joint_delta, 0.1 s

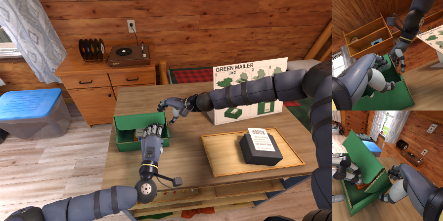R joints 96 43 -129 97 13 -5 100, 588 -118 106, 8 35 -93, 82 50 26, 61, tips 15 9 124, 21 85 125, 3 85 125, -13 85 122, -28 87 109. L joints 35 20 -89 102 -66 -68 109, 490 -75 110, 80 -37 -47, -50 3 -87, 50, tips 15 -14 124, 21 -80 125, 4 -79 125, -13 -78 121, -27 -82 109. Torso joints 759. Base. Head -12 46. Camera 128 -18 632, 68 -15 -72, -22 -98 0

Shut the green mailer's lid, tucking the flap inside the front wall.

R538516479553512478500499t500500500i500498501m500500500r500500499l500499500 L503510498507505510503499i499500500m500500500r500498500l499500500 B500500500
